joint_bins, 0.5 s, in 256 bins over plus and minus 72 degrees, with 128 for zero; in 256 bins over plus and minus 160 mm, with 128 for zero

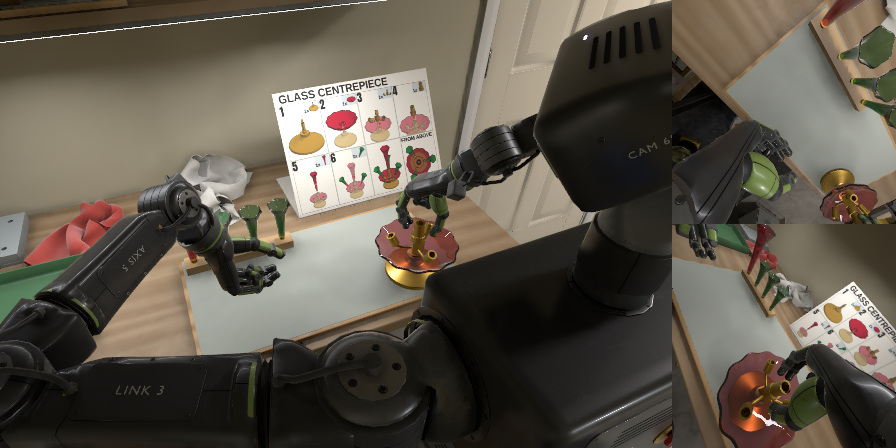R joints 118 42 -122 126 -116 47 -115, 428 -92 136, 0 -1 -100, 85 52 -1, 40, tips 15 19 124, 24 74 125, 6 75 125, -10 40 66, -21 39 60. L joints 89 71 -89 111 -68 71 -52, 420 208 155, 3 -91 -41, 1 -41 91, 22, tips 15 -28 124, 24 -65 125, 6 -66 125, -10 -41 66, -21 -39 59. Torso joints 430. Base. Camera -135 324 700, 71 -30 -63, -39 -92 0

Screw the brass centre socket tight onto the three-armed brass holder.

124 132 125 116 169 105 47 84 128 131 128 128 125 128 128 124 128 128 128 128 128 128 128 128 128 128 128 128 128 128 59 128 128 128 128 128 128 128 128 128 128 128 128 128 128 128 128 128 128 128
